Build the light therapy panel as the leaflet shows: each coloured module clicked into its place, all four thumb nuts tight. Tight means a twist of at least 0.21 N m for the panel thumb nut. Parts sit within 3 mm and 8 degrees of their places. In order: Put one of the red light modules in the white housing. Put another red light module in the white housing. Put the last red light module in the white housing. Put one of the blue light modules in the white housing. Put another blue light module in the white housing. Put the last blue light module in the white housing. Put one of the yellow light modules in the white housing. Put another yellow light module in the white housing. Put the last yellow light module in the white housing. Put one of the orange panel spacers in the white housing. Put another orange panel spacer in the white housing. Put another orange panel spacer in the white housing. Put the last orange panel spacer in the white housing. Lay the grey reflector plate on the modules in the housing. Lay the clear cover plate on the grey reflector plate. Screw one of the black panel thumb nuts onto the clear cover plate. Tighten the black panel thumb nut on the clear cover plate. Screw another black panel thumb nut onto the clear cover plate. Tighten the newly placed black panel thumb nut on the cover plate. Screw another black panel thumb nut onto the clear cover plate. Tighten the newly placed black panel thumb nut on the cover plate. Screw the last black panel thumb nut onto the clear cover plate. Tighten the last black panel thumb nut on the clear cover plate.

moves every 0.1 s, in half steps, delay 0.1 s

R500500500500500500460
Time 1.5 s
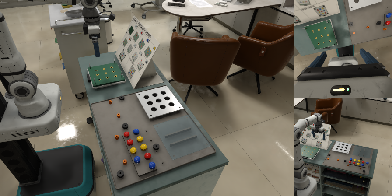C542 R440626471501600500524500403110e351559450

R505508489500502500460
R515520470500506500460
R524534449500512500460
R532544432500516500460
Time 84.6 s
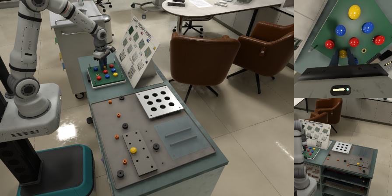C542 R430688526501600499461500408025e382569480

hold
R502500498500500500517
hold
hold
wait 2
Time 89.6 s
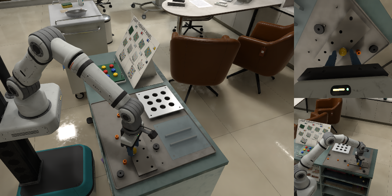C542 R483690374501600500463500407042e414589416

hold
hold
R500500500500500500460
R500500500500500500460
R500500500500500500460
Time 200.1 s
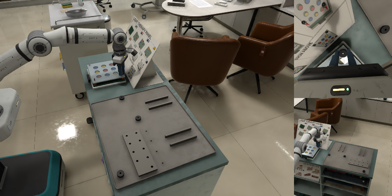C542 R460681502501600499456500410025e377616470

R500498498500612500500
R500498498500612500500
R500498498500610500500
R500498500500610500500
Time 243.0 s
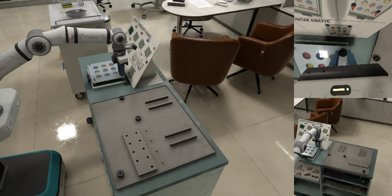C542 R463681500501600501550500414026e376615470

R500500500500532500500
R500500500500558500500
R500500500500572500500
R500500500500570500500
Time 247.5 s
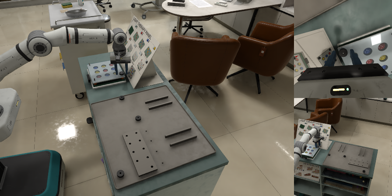C542 R459681506500600499401500489046e377616470

R502478498500496500500
R499458494500490500500
R500458486500476500500
R501470478500462500500
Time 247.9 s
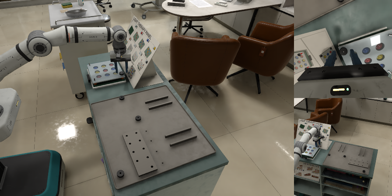C542 R459675505500600498401500484046e377615470

R500486470500446500500
R501496462500436500500
R503502457500426500500
R503506455500418500500
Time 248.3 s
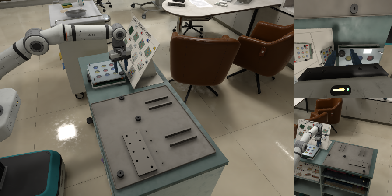C542 R460673497501600499413500450046e376612467

R503508453500416500500
R500510452500416500500
R501510454500414500500
R501506454500414500500
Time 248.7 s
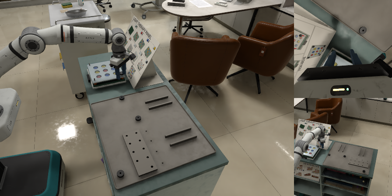C542 R461675485501600500459500409046e375608461

R503506453500414500500
R505506453498414500500
R505506453498416500500
R505504453500418500500
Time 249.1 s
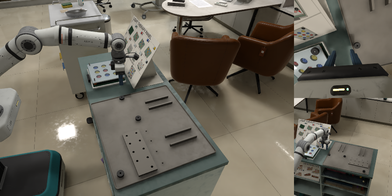C542 R464676474501600500523500403046e375606456

R505504455500422500500
R503506459500430500500
R502508468500442500500
R503510473500454500500
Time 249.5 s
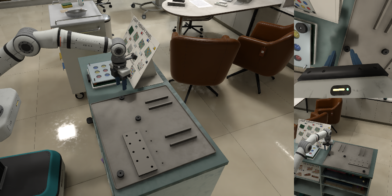C542 R468677464501600501572500431046e376605452

R502514482500468500500
R499518490500480500500
R498512496
hold
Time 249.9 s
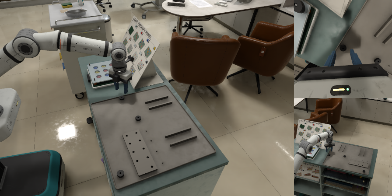C542 R469681461500600502588500452046e376605450

hold
hold
R500522500
R502544500
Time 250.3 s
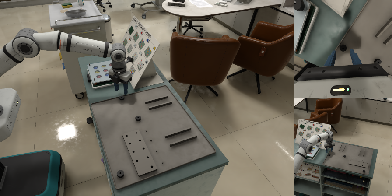C542 R469681461501600502588500453046e376605450

R502548500
R500540498
R498528498
R500518498500500498460
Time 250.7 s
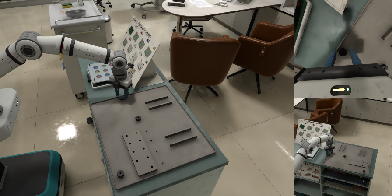C542 R469691460500600501588500453046e378608450

R500506500500500498460
R498500500500500500460
R500500500500500500463
hold
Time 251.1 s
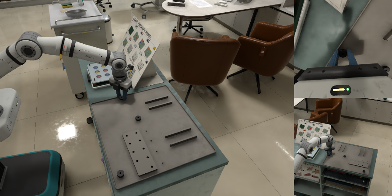C542 R469693460501600501588500453026e378608450

hold
R500496500
R500474500
R500448500500498500500
R494424501500496500500
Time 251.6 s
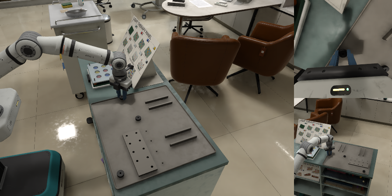C542 R469689460501600501588500453025e377607450

R487412506500492500500
R476420521500476500500
R466444538500460502500
R460470553498446502500
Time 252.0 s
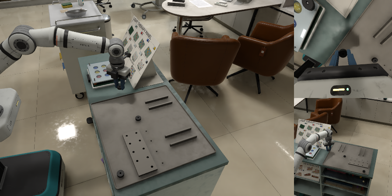C542 R467674463501600502592499461025e373601450

R453486562500434500500
R446492573500424500500
R441492579500418500500
R437496578500416500500
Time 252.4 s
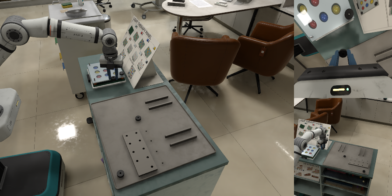C542 R456669480500600501599500516025e363591458

R434498574500416500500
R434500572500416502500
R436502572500416502500
R434500572502416500500
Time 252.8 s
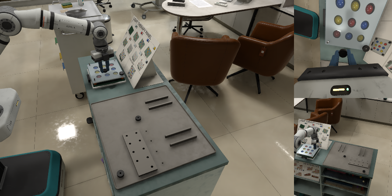C542 R442669499499600500569500572025e355585464

R432498572502416500500
R432500574500416500500
R436502574500418502500
R443502567500424502500
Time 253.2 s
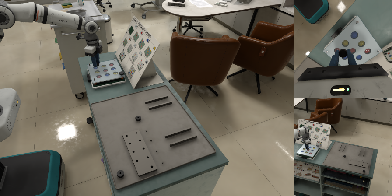C542 R427669515499600500521500598025e348582468

R451502560500432500500
R460502551500444500500
R467500542502456500500
R477498529502468502500
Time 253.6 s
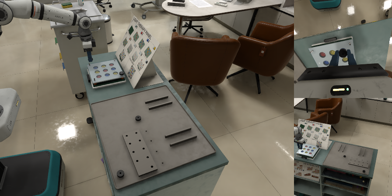C542 R413670530499600499466500594025e342581474

R484496518500480500500
R491498509500490500500
hold
R500500500
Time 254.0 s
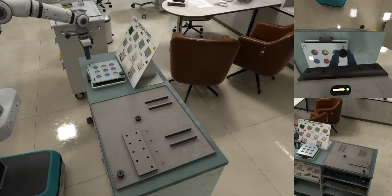C542 R410669534499600499454500589025e341581475

hold
R500502500
R500516502
R500530504
R498534502
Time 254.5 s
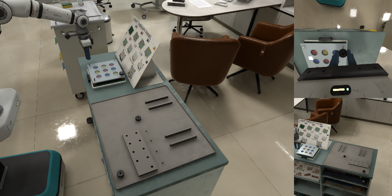C542 R410671534499600500454500589025e342581476

R500528500
R500520498
R500514500
R500512500
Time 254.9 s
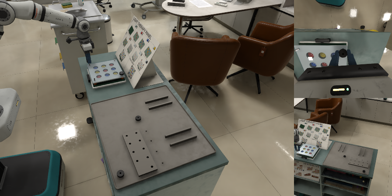C542 R410677534499600499454500589025e343583477

R500514500
R502516502
R502514502
R502508502
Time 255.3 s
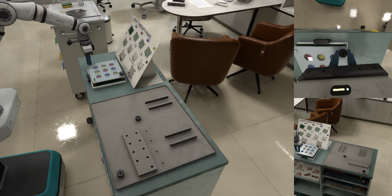C542 R410680534498600499454500589025e344584478

hold
hold
R502508502500546500500
R500508502500592500500
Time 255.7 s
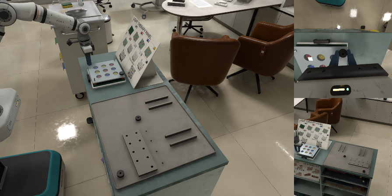C542 R410680534498600499457500590025e344584478

R500508500500610498500
R500508500500612500500
R502506500500612500500
R500506500500614500500
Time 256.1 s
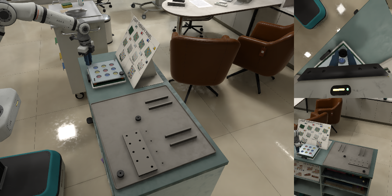C542 R413680533499600501536500593025e344584478

R500506498500614500500
R500508498500612500500
R500508498500612500500
R498508498500612500500
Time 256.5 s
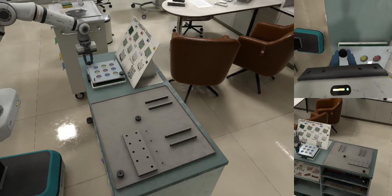C542 R415680530500600502594500535025e344583477

R498506498500612500500
R498506496500612502500
R496506496500612502500
R494506499500612502500
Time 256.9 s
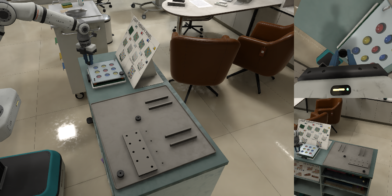C542 R413680527501600502589500454025e344583477

R494506499500614502500
R494506499500614502500
R494506501500612502500
R494506501500612502500
